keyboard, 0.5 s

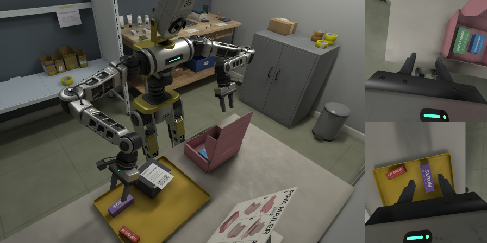R -199 723 486, -25 93 -27, -72 0 70, 58. L 265 682 985, 24 93 -29, -77 0 -63, 50. Base. Camera 1684, 3 62 78, 100 -4 0

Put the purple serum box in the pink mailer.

R> d1 f17 s2 x4
